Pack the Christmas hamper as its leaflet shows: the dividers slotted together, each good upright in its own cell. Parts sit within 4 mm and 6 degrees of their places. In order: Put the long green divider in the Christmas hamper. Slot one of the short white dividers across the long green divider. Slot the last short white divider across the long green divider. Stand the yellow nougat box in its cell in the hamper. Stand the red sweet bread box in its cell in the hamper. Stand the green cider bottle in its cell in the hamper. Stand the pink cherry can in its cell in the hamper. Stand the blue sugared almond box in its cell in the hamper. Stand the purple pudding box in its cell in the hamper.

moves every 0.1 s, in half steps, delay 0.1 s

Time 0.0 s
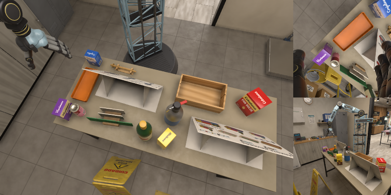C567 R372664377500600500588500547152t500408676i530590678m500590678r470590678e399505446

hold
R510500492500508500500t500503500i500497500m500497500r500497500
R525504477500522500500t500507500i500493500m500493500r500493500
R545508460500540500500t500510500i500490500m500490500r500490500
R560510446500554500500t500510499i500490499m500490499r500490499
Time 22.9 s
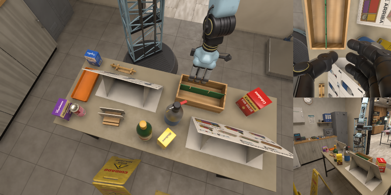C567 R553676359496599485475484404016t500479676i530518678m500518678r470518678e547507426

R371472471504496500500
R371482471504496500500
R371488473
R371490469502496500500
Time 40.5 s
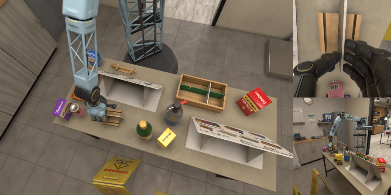C567 R428728324499600493486493401001t500486676i530510679m500510679r470510679e454563390

R498464500t500519490i500491495m500491495r500491495
R498434500t500526485i500487493m500487493r500487493
R498408502
R498382502i500486494m500486494r500486494
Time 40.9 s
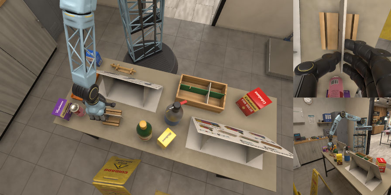C567 R428721324499600493486493401000t500488675i530509678m500509678r470509678e454557391

R498366502
R502360502502496500500
R512362504502494498500
R536368509502488498500
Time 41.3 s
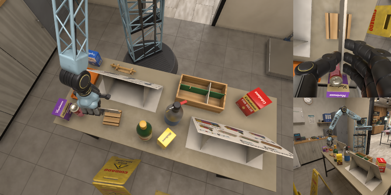C567 R428695325498600492487492401000t500488675i530509678m500509678r470509678e457537399

R561376516502482500500
R587392523502474500500
R603410526502468500500
R619434529500462500500
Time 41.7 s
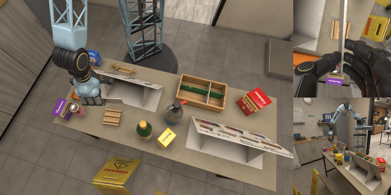C567 R439669328500600492499492400000t500488675i530509678m500509678r470509678e465517409

R629454529500460498500
R637468531502458498500
R637476531502458500500
R637484533502456500500
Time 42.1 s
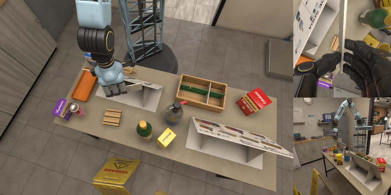C567 R465658334502600492527492404000t500488675i530509678m500509678r470509678e475505418

R637490533500456498500
R635492535500456498500
R635496537500458498500
R635496537500458498500
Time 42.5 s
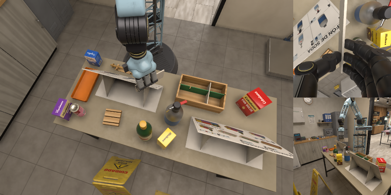C567 R493656341504600493556492417000t500488675i530509678m500509678r470509678e485499422

R634500537502456498500
R629510535502456500500
R629522535500458498500e537510485
R627540533500460498500e539524471
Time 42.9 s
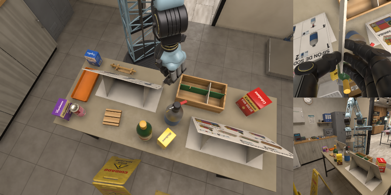C567 R521656349506600495579492439000t500488675i530509678m500509678r470509678e495497422

R619560529500462498500
R605584526500466498500
R587602525500472498500
R559620518500480498500
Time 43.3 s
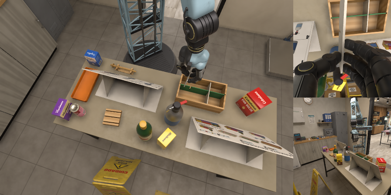C567 R546668355508600497592491463000t500488675i530509678m500509678r470509678e505505414

R534630509500488498500
R516626503
R506610502498498500500
R500582502
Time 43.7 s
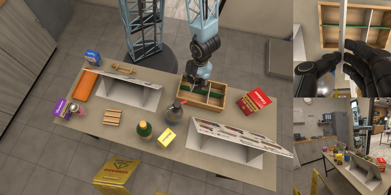C567 R555694357509600499596491472000t500488675i530509678m500509678r470509678e515522401

R496556502
R496526500
R496508500
hold
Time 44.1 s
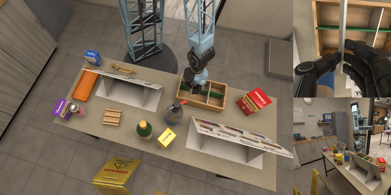C567 R555707358509600498596491473000t500488675i530509678m500509678r470509678e519532395

hold
R498508500498502496500
R498514500498502492500
R496518500498502492500
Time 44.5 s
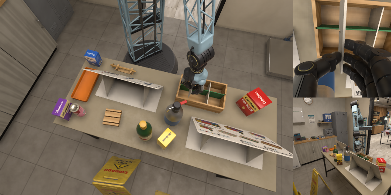C567 R555707358510599497596490473000t500488675i530509678m500509678r470509678e519532395

R498518498
R502522500
R502524500
R500528500
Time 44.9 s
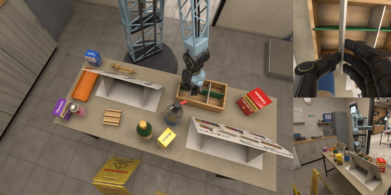C567 R555712358513599496595486472000t500488675i530509678m500509678r470509678e517537392

R500530502
R500530502
R500526500
R498526500
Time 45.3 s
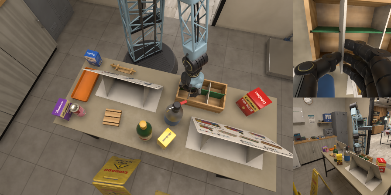C567 R555718358513599496595486472000t500488675i530509678m500509678r470509678e518540391

R500528500
R500532500
R500536500
R500532500
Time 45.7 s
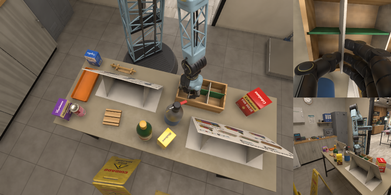C567 R555723358513599496595486472000t500488675i530509678m500509678r470509678e519546388

R500524500
hold
R500504500
hold
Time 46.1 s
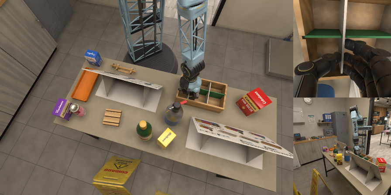C567 R555729358513599496595486472000t500488675i530509678m500509678r470509678e520550387

hold
Rt500518491i500489495m500489495r500490496
Rt500506498i500496499m500496499r500496499
Rt500499500i500501500m500501500r500501500
hold
Ri500501500m500501500r500501500
R500500500t500500499i500501500m500501500r500501500
R500498500t500497500i500503500m500503500r500503500
R500496500t500492500i500508500m500508500r500508500
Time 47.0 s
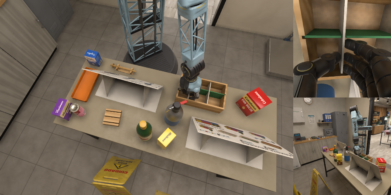C567 R555729358513599496595486472002t500486675i530511678m500512678r470512678e521550387

R500494500t500488500i500510499m500510499r500512499
R500490500t500488500i500511500m500511500r500512500
R500482500t500488500i500511500m500511500r500511500
R500470500t500489500i500512500m500511500r500510500
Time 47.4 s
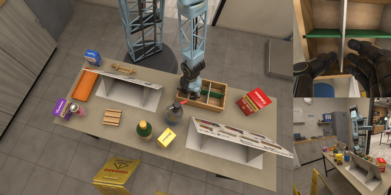C567 R555727358513599496595486472022t500476675i530521678m500521678r470522678e520549387

R500456500t500488500i500512500m500512500r500511500
R500440502t500488500i500512500m500512500r500511500
R500412502t500488500i500511500m500512500r500512500
R502386502t500488500i500511500m500511500r500511500
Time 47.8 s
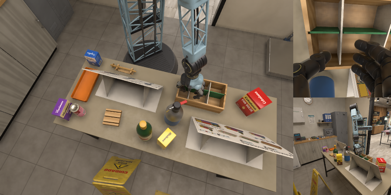C567 R555719358513599496595486472049t500463676i530535678m500535678r470535678e519541390

R500370500t500488500i500511500m500511500r500512500
R496368496502502502500t500487500i500512500m500511500r500512500
R487370478502516502500t500487500i500512500m500512500r500512500
R481378463500534502500t500487500i500512500m500512500r500511500
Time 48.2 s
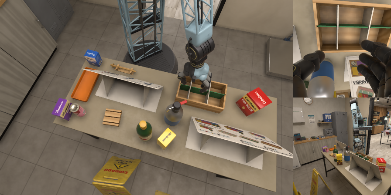C567 R555693358513599495595486471076t500449676i530549678m500549678r470549678e512521401

R470402439498552504500t500489500i500511500m500511500r500510500
R463428421498564508500r500507500
R459452414500570508500
R459468412500572508500
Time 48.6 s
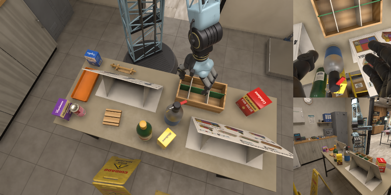C567 R548671344506599490577489437104t500435676i530563678m500562678r470562678e515508412

R455478414500572508500
R457484416500570510500
R457486416500570510500
R457486416502570508500
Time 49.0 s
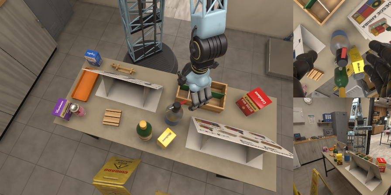C567 R539667329497600490541493409105t500435676i530563678m500563678r470563678e522512410

R457486414502570508500
R455488412504570508500
R457492414504570508500
R457498416504570506500
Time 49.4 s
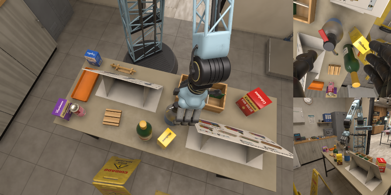C567 R529663309488599499485497401105t500434676i530563678m500563678r470563678e530527400

R457510418504566504500
R459524421504562504500e476608439
R468544435504550504500e470608447
R474558453502536502500
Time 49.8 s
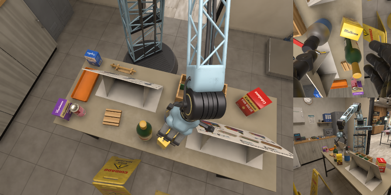C567 R521666292486599509441499419105t500434676i530563678m500563678r470563678e526549388

R485566475500520500500
R492568488500508500500
R496572498
R496578500
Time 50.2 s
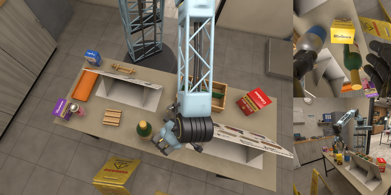C567 R518678287487598513431500427105t500434676i530563678m500563678r470563678e524561384

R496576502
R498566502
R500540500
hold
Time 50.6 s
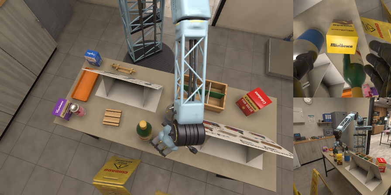C567 R517693288487598513431500427105t500434676i530563678m500563678r470563678e524572381

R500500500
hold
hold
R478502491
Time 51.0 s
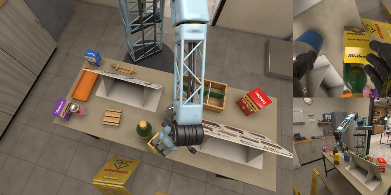C567 R517695288487598512432500427105t500434676i530563678m500563678r470563678e524573381

R457510484
R455538484
R474562489
R490564494
